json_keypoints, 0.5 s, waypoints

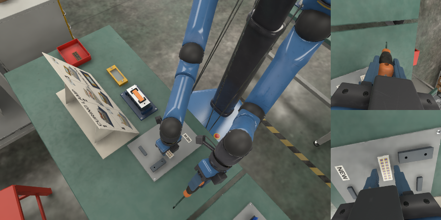R 579 126 852, -1 -1 -100, 100 -3 0, 37. L 629 319 1030, 50 0 -87, 83 -29 47, 31. Base. Camera 844 347 1824, -35 -34 -88, -76 65 5
{"right": {"points": [579.6, 126.6, 971.9, 550.4, 126.4, 852.1, 607.6, 124.8, 851.8]}, "left": {"points": [569.7, 318.8, 1133.9, 650.3, 311.7, 1041.7, 608.0, 326.6, 1017.7]}, "base": [0.0, 0.0, 0.000]}

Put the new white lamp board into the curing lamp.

{"right": {"points": [578.6, 126.1, 959.2, 550.9, 126.0, 839.3, 605.2, 124.4, 839.1]}, "left": {"points": [569.4, 318.6, 1134.2, 637.5, 316.0, 1034.9, 620.5, 322.0, 1025.2]}, "base": [0.1, -0.1, 0.000]}
